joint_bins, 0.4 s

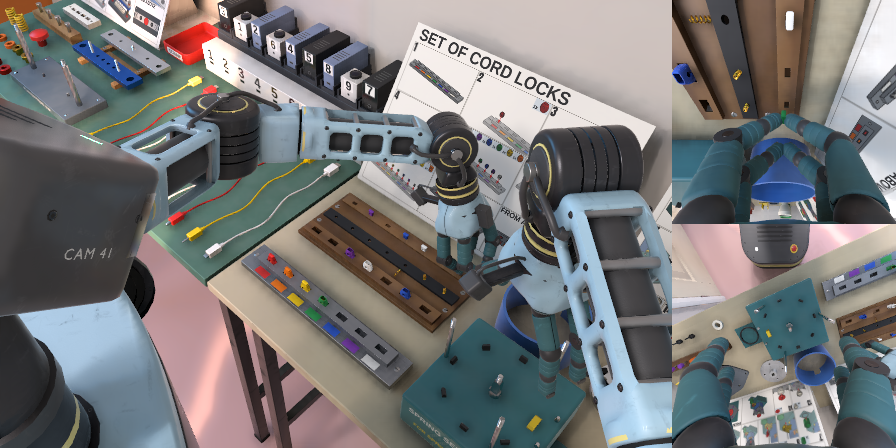R joints 89 1 -73 73 -96 106 161, 471 56 249, 0 0 -100, 0 100 0, 112, tips 19 -66 131, 19 66 131, -19 66 131, -19 -66 131. L joints 64 48 -72 71 -90 69 39, 578 272 51, 13 -31 -94, 93 38 0, 1, tips 18 8 130, 19 -9 131, -19 -6 131, -19 5 131. Torso joints 680. Base. Camera 158 -196 791, 26 63 -73, 92 -40 -2

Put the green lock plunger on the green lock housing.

128 128 128 128 128 128 128 255 128 128 128 128 128 128 128 128 128 128 128 128 113 182 130 205 129 118 153 1 128 129 129 128 127 129 128 126 129 128 129 128 128 128 128 128
